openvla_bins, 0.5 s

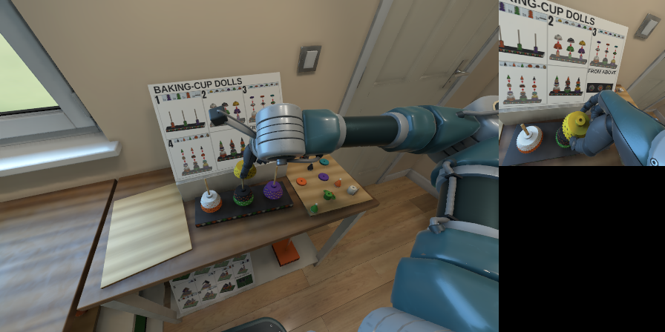R -9 0 459, -33 63 70, 23 -67 71, 32, tips 15 14 124, 15 79 126, 6 44 66, -10 41 59, -21 41 54. Base. Head -14 43. Camera 1282, 0 -73 -68

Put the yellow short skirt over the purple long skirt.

188 112 151 128 128 128 47 128 128 128 128 128 128 128 128 128 128 128 128 128 128 128 128 128 128 128 128
